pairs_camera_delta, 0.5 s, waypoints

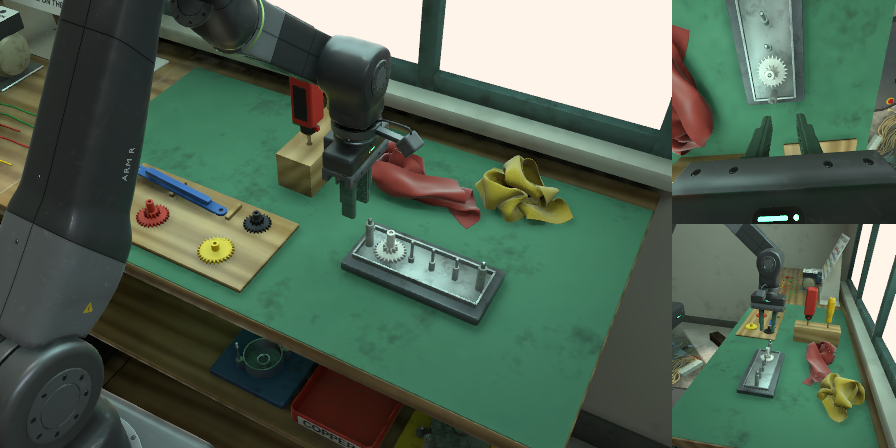R 29 -33 1076, 1 73 68, -51 59 -62, 30. Base. Camera 826, -1 -73 -68

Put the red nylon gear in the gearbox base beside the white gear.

position x=-180 y=-47 z=+23 rotation rx=+0.1 ry=-0.1 rz=+0.1 | base forward=+0 left=+0 turn_left=+0.0
